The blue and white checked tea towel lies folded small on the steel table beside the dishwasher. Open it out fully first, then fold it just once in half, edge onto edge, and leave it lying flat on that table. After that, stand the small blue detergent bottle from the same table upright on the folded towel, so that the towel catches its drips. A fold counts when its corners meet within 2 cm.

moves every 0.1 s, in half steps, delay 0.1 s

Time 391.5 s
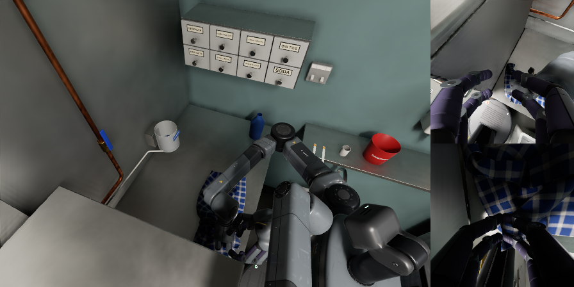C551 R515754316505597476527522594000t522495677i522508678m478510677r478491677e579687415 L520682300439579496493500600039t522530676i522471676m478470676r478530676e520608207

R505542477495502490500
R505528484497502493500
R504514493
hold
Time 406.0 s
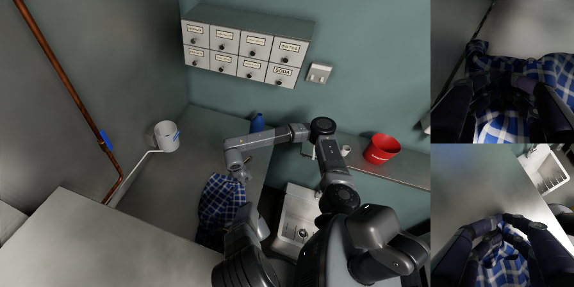C551 R541763406527594521561500421000t522494678i522509678m478509676r478492676e624683420 L501761324437577507511500599003t522511676i522489676m478488676r478511676e517622266

Rm500494500r500506500
Rm500494499
Rt500506497i500491496m500495498r500505498 Lr500502501
Rt500513494i500482492m500486493r500514493 Lm500500501
Rt500520489i500471484m500475486r500525486
Rt500527484i500461476m500465478r500535478
Ri500461476 Lr500502500
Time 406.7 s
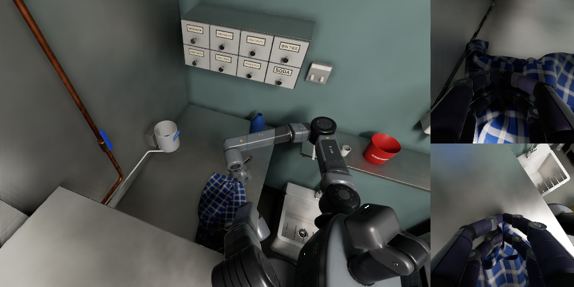C551 R541763406527594521561500421000t522495676i522508678m478507676r478495676e624682420 L501761324437578507511500599003t522511676i522489676m478488676r478511676e517622266

Rm500465479
Rt500526485
hold
Lm500499500
hold
hold
Lr500501501
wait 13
Lr500501501
hold
hold
hold
hold
hold
hold
hold
R505506508
R508506517
R515506533
R520506543 Lm500500501r500501500
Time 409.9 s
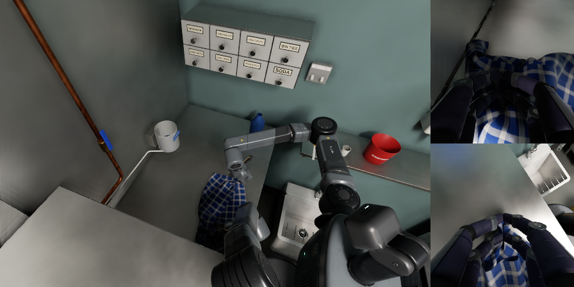C551 R542763408526594521562500421000t522495676i522508678m478507676r478495676e627682420 L501761324437578507511500599003t522511676i522489676m478488676r478512676e517622266

R522506549
R523504550
R525504551
R525506551 Lm500500499r500501500
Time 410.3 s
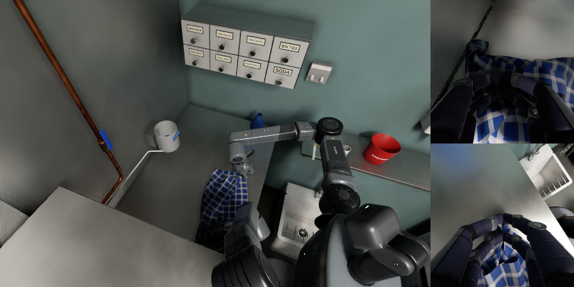C551 R547763419526594521562500421000t522495676i522508678m478507676r478495676e633681418 L501761324437578507511500599003t522511676i522489676m478489676r478512676e517622266

R522506551
R524504552
R524504552 Lm500499500
R522506551
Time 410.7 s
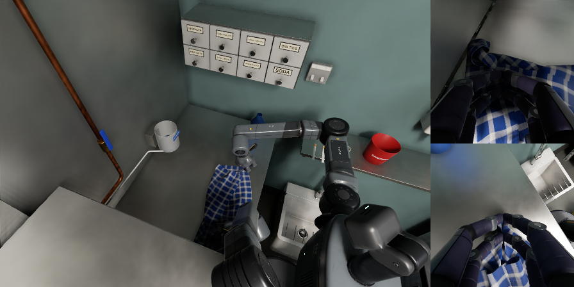C551 R551763429527594521562500421000t522495676i522508678m478507676r478495676e638681417 L501761324437578507511500599003t522511676i522489676m478489675r478512676e517622266

R522506549 Lm500499501
R523504547
R518504535
R513506525
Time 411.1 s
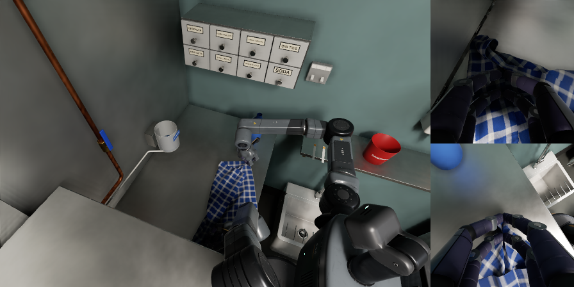C551 R555763438526594521562500421000t522495676i522508678m478507676r478495676e641680416 L501761324437578507511500599003t522511676i522489676m478489676r478512676e517622266

hold
hold
R502504504 Lr500500501
hold
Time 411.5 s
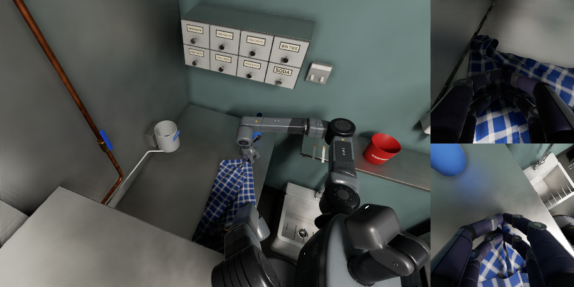C551 R556763441526594521562500421000t522495676i522508678m478507676r478495676e642680415 L501761324437578507511500599003t522511676i522489676m478489676r478512676e517622266

hold
hold
hold
hold
hold
hold
hold
hold
hold
hold
hold
hold
hold
Lm500499500
hold
hold
Lr500501499
hold
hold
Lr500500501
hold
hold
hold
hold
Lm500499501
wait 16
Lm500498500r500499500
hold
hold
hold
hold
hold
hold
Lm500500501
Lr500501500
hold
hold
hold
Lm500499500
hold
Lr500499500
hold
hold
hold
hold
hold
hold
hold
hold
hold
hold
hold
hold
hold
hold
Lr500500501
hold
Lm500499501
hold
hold
hold
Lm500499500
hold
Lr500500499
R501506503
R499506509
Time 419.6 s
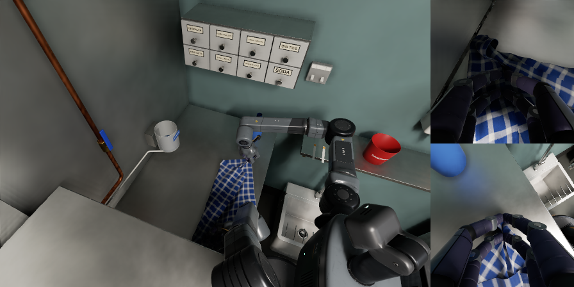C551 R556763442527594521562500421000t522495676i522508678m478507676r478495676e642680415 L501761324437578507511500599003t522511676i522489676m478488676r478512676e517622266

R498504518
R497506531
R495506539
R495504542
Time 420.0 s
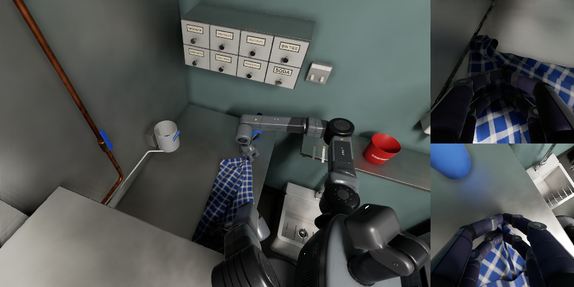C551 R555763447527594521562500421000t522495676i522508678m478507676r478495676e640680416 L501761324437578507511500599003t522511676i522489676m478489676r478512675e517622266

R495506542 Lr500500501
R495506542
R497504543
R496506545
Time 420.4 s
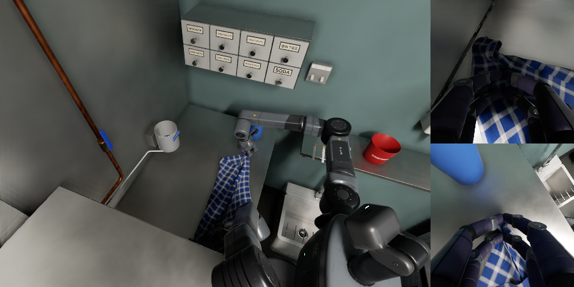C551 R554763454527594520562500421000t522495676i522508678m478507676r478495676e638681417 L501761324437578507511500599003t522511676i522489676m478488676r478513677e517622266

R494506543 Lm500499500
R495506542 Lm500501500r500498499
R497506538 Lm500501500r500497499
R498506529 Lm500500501
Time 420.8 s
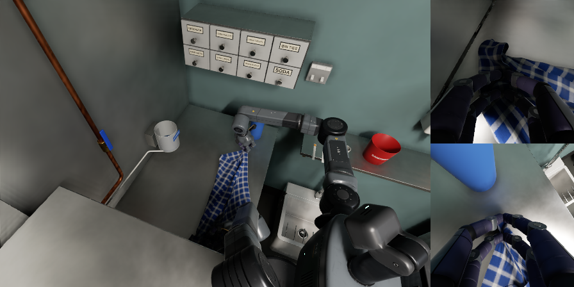C551 R553763464527594520562500421000t522495676i522508678m478507676r478495676e634681418 L501761324437578507511500599003t522511676i522489676m478489676r478513676e517622266

R500506519 Lm500499500r500497499
hold
R501506506
hold
hold
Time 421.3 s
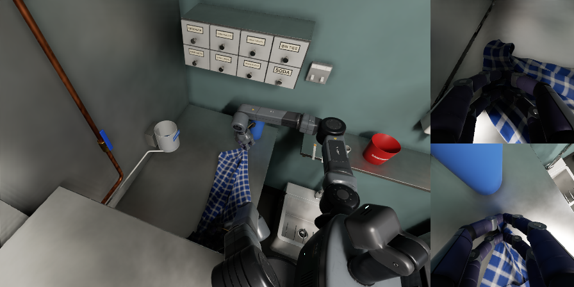C551 R552763466527594521562500421000t522495676i522508678m478507676r478495676e633681418 L501761324437578507511500599003t522511676i522489676m478489676r478512676e517622266

hold
hold
Lm500499501
hold
hold
hold
hold
hold
hold
hold
Lm500498500
hold
hold
Lm500499501
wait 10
Lm500499500
hold
hold
hold
Lr500498500
hold
hold
hold
hold
hold
hold
Lr500499500
hold
Lm500500501
Lr500499499
hold
hold
Lm500499500
Lr500501500
hold
hold
Lm500497500
Lm500497501
hold
R499506506 L501502498500498500500
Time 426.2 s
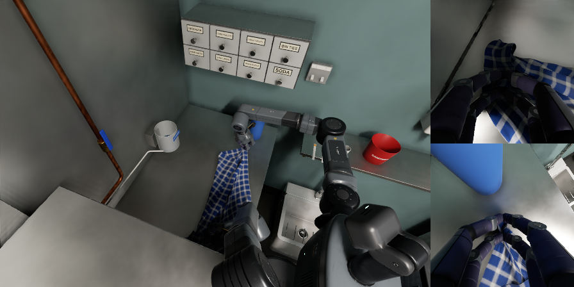C551 R552763466527594521562500421000t522495676i522508678m478507676r478495676e633681418 L501761324437578507511500599003t522511676i522489676m478488676r478512675e517622266

R495506511 L505502496500496500500r500499501
R487506520 L512502491500494500500
R479506530 L522502483498488499500
R475506536 L528502477498486499500
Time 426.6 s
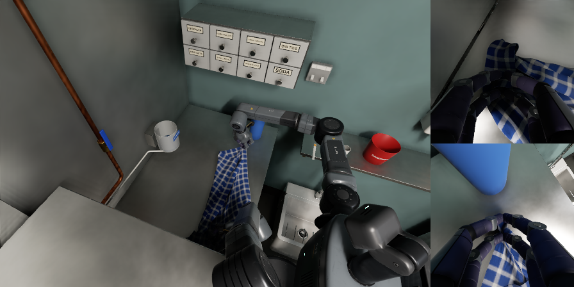C551 R549763469527594521562500421000t522495676i522508678m478507676r478495676e629682419 L504761322437578504505500600003t522511676i522489676m478488676r478513677e517623267

R474506538 L530504478500484500500e483518504
R474506538 L530504478500484500500r500497499e475526503
R474506538 L528504477498484499500e489516507
R476506535 L524504480497486501500e501508510
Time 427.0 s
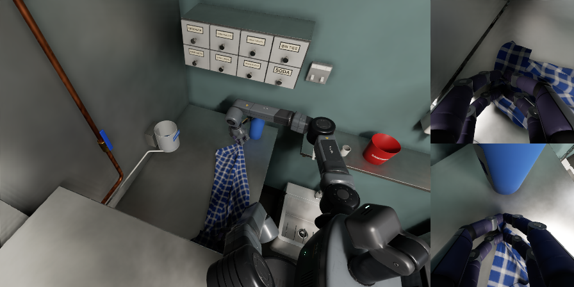C551 R543763477527594520561499421000t522495676i522508678m478507676r478495676e621683420 L511761317437578497493499600003t522511676i522489676m478489676r478512677e514625267

R483506527 L520502487497490501500r500498499
R491506518 L514502490498494499500
R496506510 Lr500498499
R500506504
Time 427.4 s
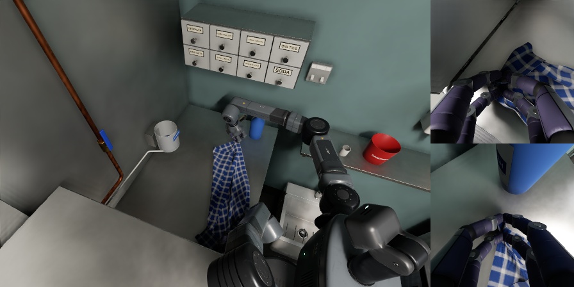C551 R541763480527594520561500421000t522495676i522508678m478507676r478495676e617684421 L514761314438578493489500599003t522511676i522489676m478488676r478511676e515626268

hold
Lr500499499
hold
hold
hold
hold
Lr500500501
hold
Lr500501501
hold
Lr500501500
hold
hold
hold
hold
hold
Lr500501501
hold
hold
hold
hold
hold
Lr500502500
hold
hold
hold
hold
hold
hold
Lr500501501
hold
Lr500500501
hold
hold
hold
Lr500501500
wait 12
Lm500497500
hold
Lm500497501
Lm500498501
Lm500499501
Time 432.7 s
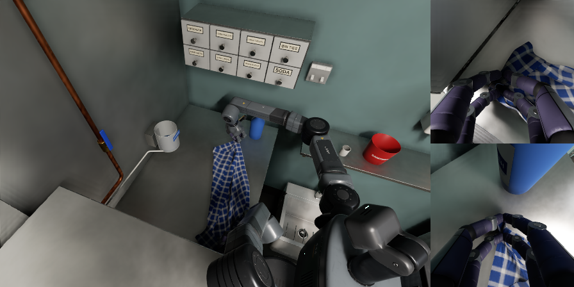C551 R541763480527594521562500421000t522495676i522508678m478507676r478495676e617684421 L514761314438578493489500599003t522511676i522489676m478488676r478512675e514626268

hold
Lr500499500
Lm500499501r500499500
Lr500499500
Lr500500499
Lm500499501r500500499
Lr500501500
Lr500500501
R501504503r500534479 Lt500503500i500496501m500496501r500503501
R501498503t500515490i500473484m500477486r500522486 L499494502t500512499i500488500m500486500r500512500
R502492501t500491498i500501495m500503497r500495497 L500482500t500519499i500480500m500474499r500524499
R501478498t500473500i500523499m500524500r500476500 L501464498t500517500i500482500m500474499
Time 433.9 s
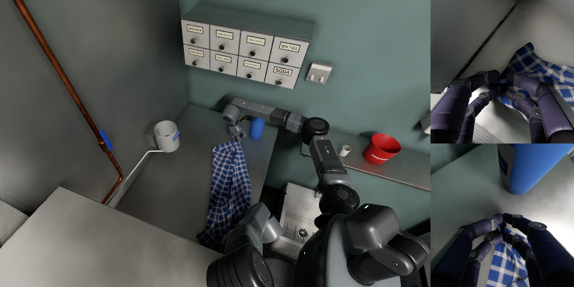C551 R541762481527594521562500421000t522494676i522507677m478507676r478494676e617684421 L514760315438578493489500599017t522519676i522482676m478481676r478519676e514626267

R500466496i500526500m500527501r500473501 L503444495m500487499r500511500
R501470494500498500500t500481501i500524502r500477502 L505424489m500499500r500502500
R501480494499494502500 L505410484m500504500r500499501
R500486496499492502500 L506402483500502500500
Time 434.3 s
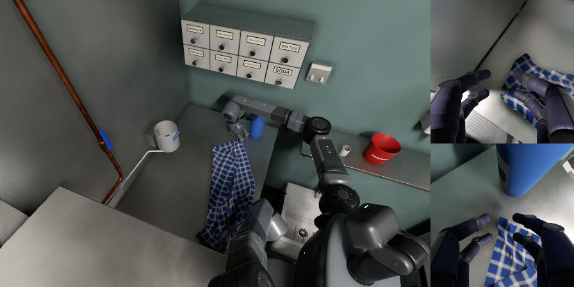C551 R541757480526594521563500422046t522467676i522532676m478533676r478468676e619683421 L515746313438578493489500599046t522532676i522467676m478464676r478534675e515620258

R500490496499492502500 L506398483m500502500
R500490496499494502500 L507396481500502500500e513464414
R499488494499494502500 L507394481498502499500e516468413
R499488494500492500500 L507394481498502499500
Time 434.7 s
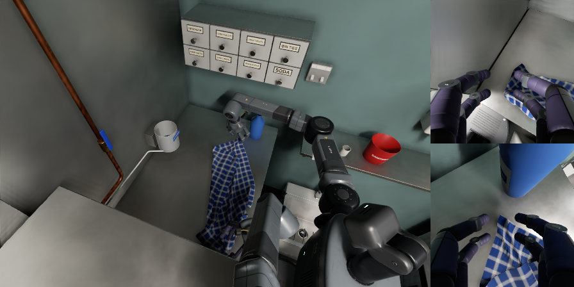C551 R541754479524595522567500426050t522466676i522534676m478535676r478466676e621682420 L516723309438578495491499600046t522533676i522467676m478467676r478533676e516611238

R500490496500492500500 L505394480
R500490496497492501500 L504396482
R500490496497492501500 L505402484498502499500
R499492497 L506422487e514494450
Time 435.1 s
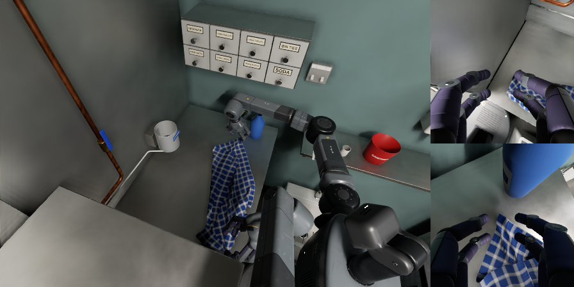C551 R541752478522595522571500430050t522466676i522534676m478535676r478466676e623682420 L518700305439579496492499600046t522533676i522467676m478467676r478533676e519607220

R499494497499498502500 L504446490
L500472496499500502500
R502502501500498500500
R500502500 L499500502
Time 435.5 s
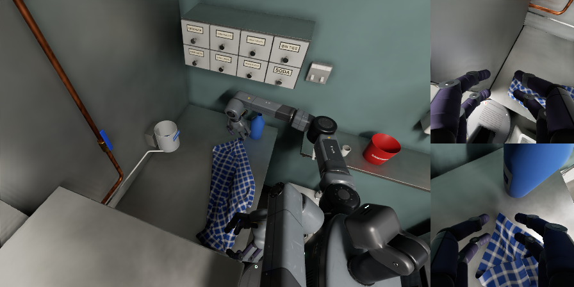C551 R541751478521595522573500431050t522466676i522534676m478535676r478466676e624681420 L519690303439579496494500600046t522533676i522467676m478467676r478533676e521607211

hold
hold
hold
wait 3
R499508497500494500500t500502499i500497499m500497499r500503499
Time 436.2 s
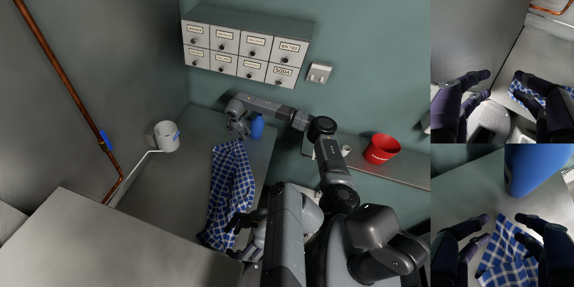C551 R541751478521595522573500432050t522466676i522534676m478535676r478466676e624681420 L519690303439579496493500600046t522533676i522467676m478467676r478533676e521607212

R498516496500486500500t500507498i500491498m500491498r500509498
R497528493500478500500t500503499i500496499m500497499r500504499
R497538493500474500500t500506499i500491498m500491498r500509498
R499540494500478500500t500497501i500503501m500503501r500496501
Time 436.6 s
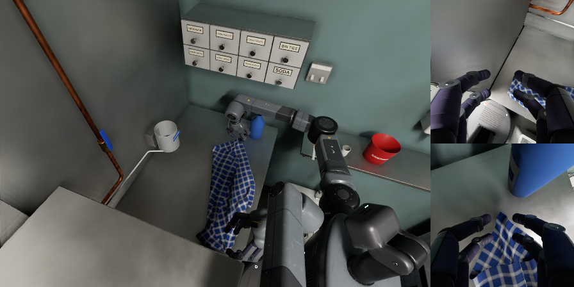C551 R540756477518595525581500442039t522470675i522529675m478529675r478472675e626682420 L519690303439579496493500600046t522533676i522467676m478467676r478533676e521607212

R499534497500486500500t500497501
R498524499500492500500
R498516499
R500508500
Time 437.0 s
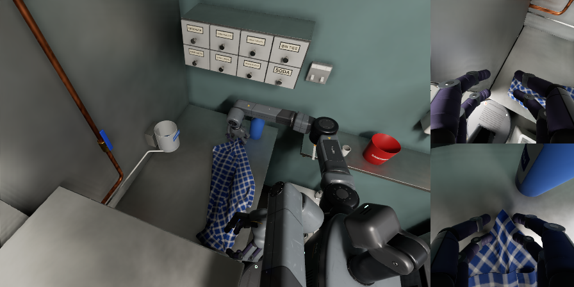C551 R540762476516595527586499450043t522468676i522531676m478531675r478469676e626683420 L519690303439579496493500600046t522533676i522467676m478467676r478533676e521607212

hold
hold
Rr500499501
R500502500500500500500t500503500i500496500m500497501r500503501
Rt500504500m500496500r500504500
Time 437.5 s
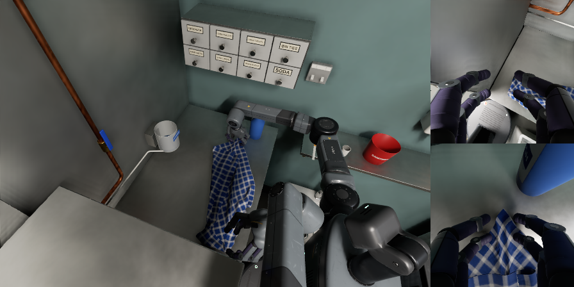C551 R540763476516595527587500450044t522468676i522531676m478532675r478469675e627683420 L519690303439579496493500600046t522533676i522467676m478467676r478533676e521607212

Rt500504500i500495500m500496500r500504500
Rt500504500i500496500m500495500r500505500
Rt500504500i500496500
Rt500504500i500496500m500496500r500504500
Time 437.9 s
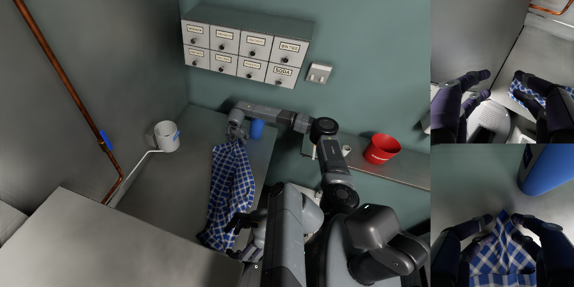C551 R540763476515595527587500450033t522474676i522526676m478527676r478473676e627683420 L519690303439579496493500600046t522533676i522467676m478467676r478533676e521607212

Rt500504500i500496500m500496500r500504500
Rt500504500i500496500m500496500r500504500
Rt500504500i500496500m500496500r500504500
Rt500504500i500496500m500496500r500504500
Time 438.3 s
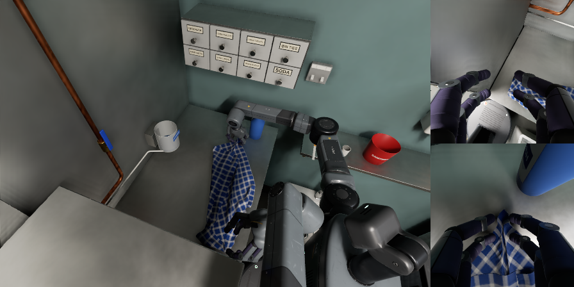C551 R540763476515595527587500450023t522479676i522521676m478522676r478477676e627683420 L519690303438579496493500600046t522533676i522467676m478467676r478533676e521607212

Rt500504500i500496500m500496500r500504500
Rt500504500i500496500m500496500r500504500
Rt500504500i500496500m500496500r500504500
Rt500504500i500496500m500496500r500504500
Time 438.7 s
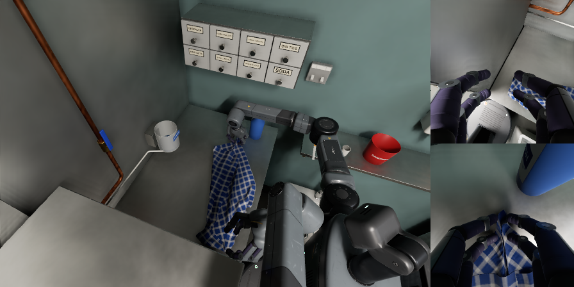C551 R540763476515595527587500450013t522484675i522516676m478518675r478482675e627683420 L519690303439579496493500600046t522533676i522467676m478467676r478533676e521607212

Rt500504500i500495500m500496500
Rt500504500i500495500m500496500r500504500
Rt500504500i500495500m500496500
Rt500504500i500495500r500503500
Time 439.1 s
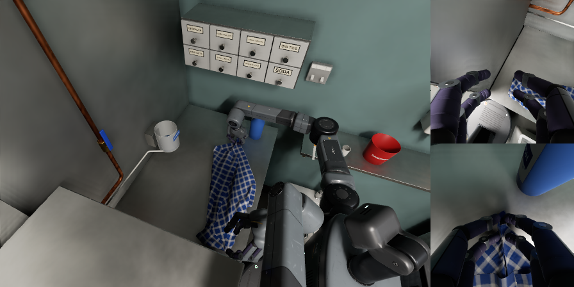C551 R540763476515595527587500450003t522489675i522511676m478513675r478486675e627683420 L519690303439579496493500600046t522533676i522467676m478467676r478533676e521607212

Rt500504500i500495500m500496500r500503500
Rt500504501i500495500r500503501
Rt500505500i500494500m500497501r500503501
Rt500506499i500493499m500496500r500504500
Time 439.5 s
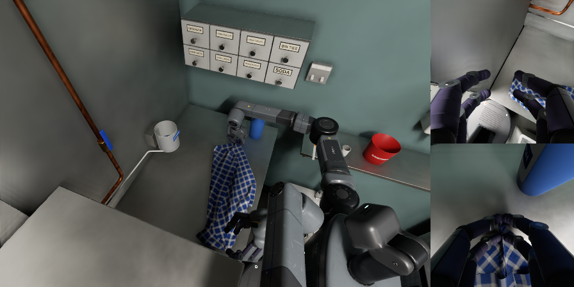C551 R540763476515595527587500450000t522492676i522508677m478510675r478489675e627683420 L519690303439579496493500600046t522533676i522467676m478467676r478533676e521607212

Rt500506499m500495500r500505500
Rm500494500r500506500
Rt500504498i500494497m500498499r500502499
R502506501t500513494i500480491m500485493r500515493
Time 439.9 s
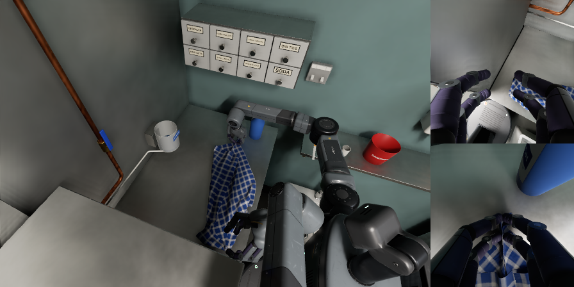C551 R540762476515595527587500450000t522493678i522508678m478510677r478489678e627683420 L519690303438579496493500600046t522533676i522467676m478467676r478533676e521607212

Rt500522489i500468483m500472485r500528485
Rt500528484i500460475m500464478r500537478
hold
hold
R497488489501504503500
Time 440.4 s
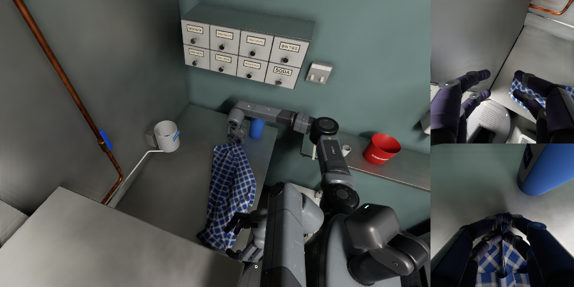C551 R540763476515595527587500450000t522495677i522507678m478509676r478490676e627683420 L519690303439579496493500600046t522533676i522467676m478467676r478533676e521607212

R491468473501508506500
R482438456502512508500t500524486i500463478m500467481r500533481
R477416441502514513500t500519491i500471485m500475488r500525488
R474408435501516514500t500515493i500476489m500480491r500521491
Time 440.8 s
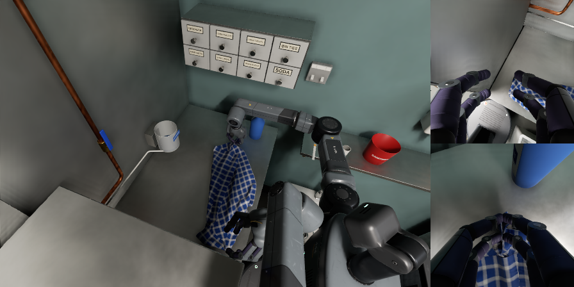C551 R537753469512596527583506444000t522495677i522508678m478509676r478490677e629681419 L519690304439579496493500600046t522533676i522467676m478467676r478533676e521607212

R474408435499520516500t500518491i500472486m500477488r500524488
R479412435496522521500t500521489i500469483m500473486r500528486
R481416436496522526500t500523487i500466480m500470483r500531483
R484416434496524526500t500525486i500463478m500467481r500534481
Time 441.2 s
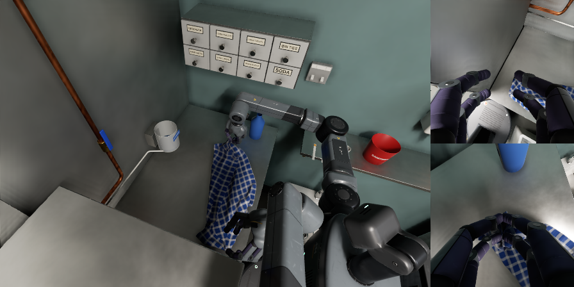C551 R531733455501597525572517433000t522495677i522508678m478509676r478490677e634679418 L518690303439579496493500600046t522533676i522467676m478467676r478533676e521607212

R484414434495524527500t500527484i500460475m500464478r500537478
R483414436495522527500
R482416435493522526500
R482418435493524526500m500464479
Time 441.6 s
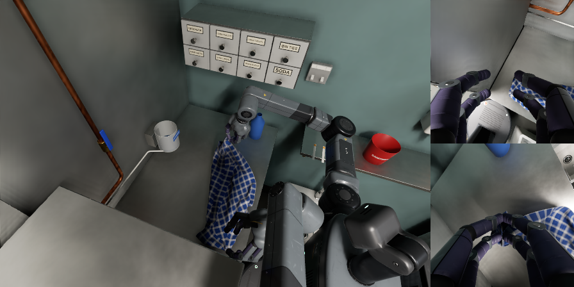C551 R527712438483596523551529419000t522495677i522508678m478509676r478490677e640677416 L519690303439579496493500600046t522533676i522467676m478467676r478533676e521607212

R484418434495524527500
R484416434493522526500
R483416436490522527500
R482416437489520526500
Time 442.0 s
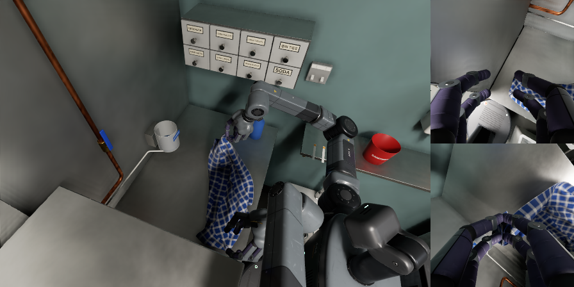C551 R523696425469592523532533411000t522495677i522508678m478509676r478490677e641676416 L519690303439579496493500600046t522533676i522467676m478467676r478533676e521607212

R485418441485520524500
R484416443483520524500
R484416443483520524500
R486416442484520526500
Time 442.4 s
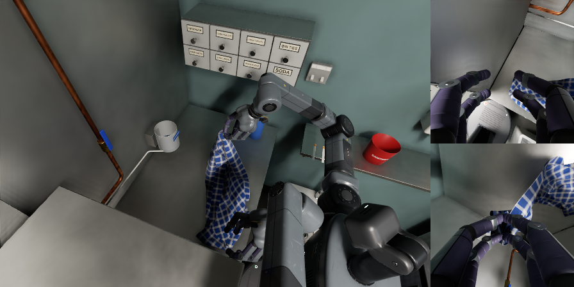C551 R519677412455587519511527404000t522495677i522508678m478509676r478490677e638675417 L519690303438579496493500600046t522533676i522467676m478467676r478533676e521607212

R485416441484520526500
R485416441483520524500e469482504
R485416441483518524500
R485412441483520527500
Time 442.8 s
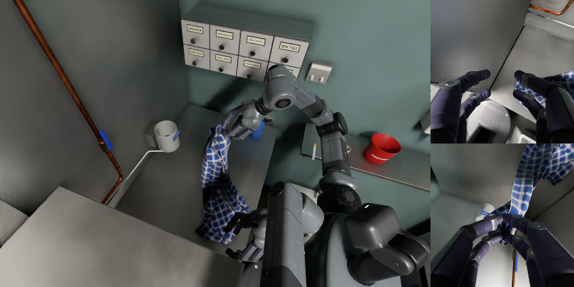C551 R516655397441579516490513401000t522495677i522508678m478509676r478490677e629671419 L519690303438579496493500600046t522533676i522467676m478467676r478533676e521606212

R485422444483518524500
R487440457487514518500
R492460471492510514500
R497480486
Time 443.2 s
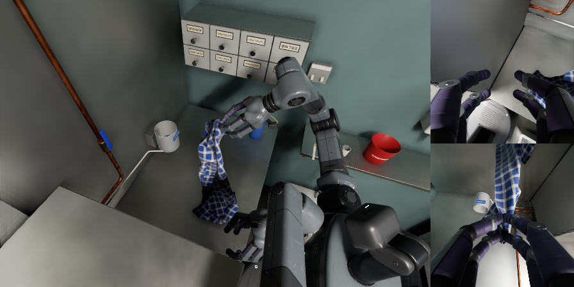C551 R513642388433572516478502402000t522495677i522508678m478509676r478490677e622668420 L519690303438579496493500600046t522533676i522467676m478467676r478533676e521606212

hold
hold
hold
hold
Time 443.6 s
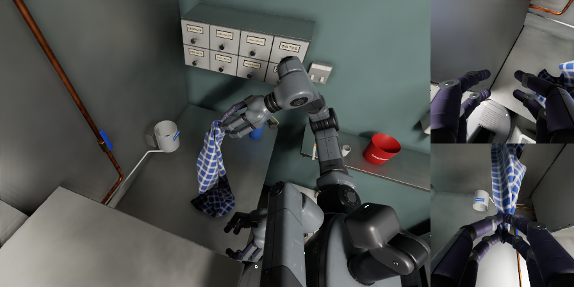C551 R513641387431571516477500403000t522495677i522508678m478509676r478490677e621667420 L519690303438579496493500600046t522533676i522467676m478467676r478533676e521606212

hold
R500498500
hold
hold
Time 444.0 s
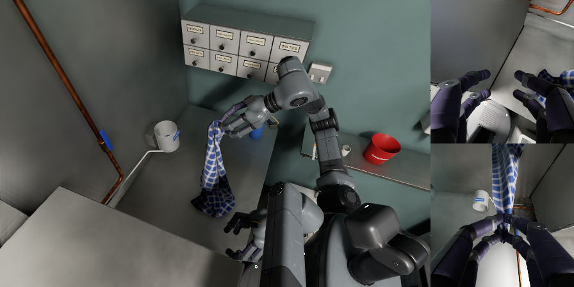C551 R513641387431571516477500403000t522495677i522508678m478509676r478490677e621667420 L519690303439579496493500600046t522533676i522467676m478467676r478533676e521606212

hold
hold
hold
hold
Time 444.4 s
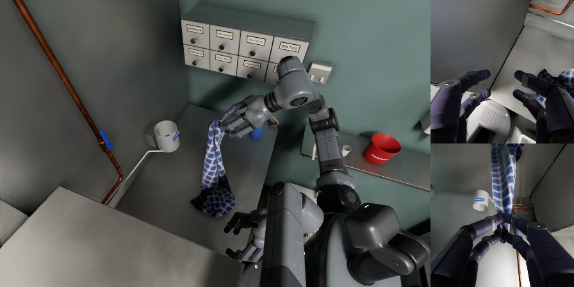C551 R513641387431571516478500403000t522495677i522508678m478509676r478490677e621667420 L519690303439579496493500600046t522533676i522467676m478467676r478533676e521606212

R500496500e506494499 L500496500
R500488500e506484499 L500486500e501490498
R501476498e503476499 L501476498e501478498
R501468498e503466499 L501468498e500466500
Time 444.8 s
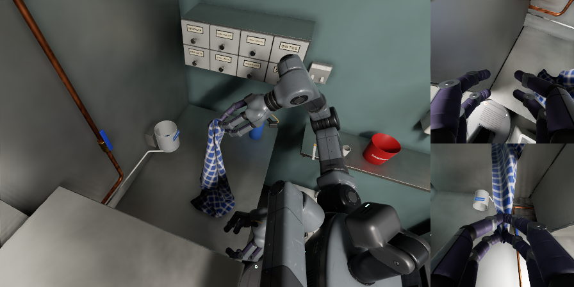C551 R513639387431571516477500403000t522495677i522508678m478509676r478490677e622666419 L518687303438579496494500600046t522533676i522467676m478467676r478533676e521606212

R501460498e500460500 L501462498e500460500
R500452500e496456500 L500454500e499460497
R500450500e493458500 L500452500e499462497
R500456500e497460501 L498456499e501462498
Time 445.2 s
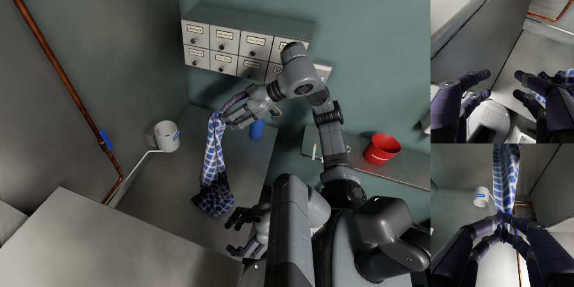C551 R513629387431571516477500403000t522495677i522508678m478509676r478490677e621657419 L519678303438579496494500600046t522533676i522467676m478467676r478533676e521597211

R498462499e500462500 L498460499e500460500
R501458498e500460500 L501458498e500460500
R501458498e500460500 L503460499e500460500
R501458498e500460500 L500462500e500460500
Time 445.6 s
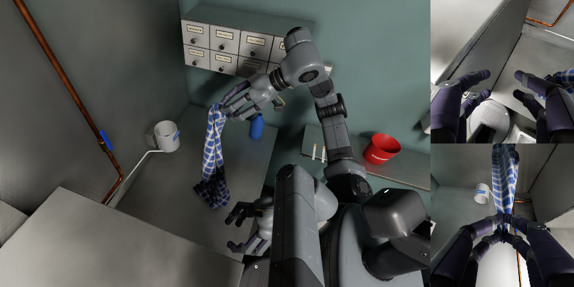C551 R513618387431571516478500403000t522495677i522508678m478509676r478490677e620646419 L519667303439579496493500600046t522533676i522467676m478467676r478533676e521586211

R500462500e503462499 L500462500e499460502
R500460500e502460501 L500460500e500460500
R500460500e500462500 L500462500e500460500
R501460498e500460500 L500460500e500460500
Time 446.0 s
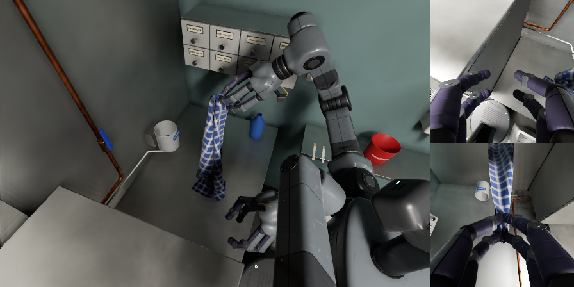C551 R513609387431571516478500403000t522495677i522508678m478509676r478490677e620637419 L518659303439579496493500600046t522533676i522467676m478467676r478533676e521578211

R501462498e503460499 L501462498e500460500
R500460500e502460501 L501460498e500460500
R500458500e500460500 L500458500e500460500
R500458500e500460500 L500460500e500460500
